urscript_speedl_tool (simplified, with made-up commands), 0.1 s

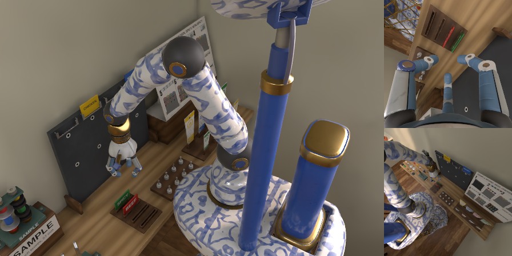R -223 898 821, 0 100 0, -84 0 54, 44, tips 0 -30 146, 26 15 147, -26 15 147. Base. Camera 1088, 0 65 76, 100 0 0

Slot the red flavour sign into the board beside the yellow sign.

speedl(in_tool([0.060, -0.024, 0.171, 0.00, 0.00, 0.00]), a=5)
rq_move(177)
set_thumb([0.000, 0.000, 0.000])
set_index([0.000, 0.000, 0.000])
set_middle([0.000, 0.000, 0.000])
set_base([0.000, 0.000, 0.00])
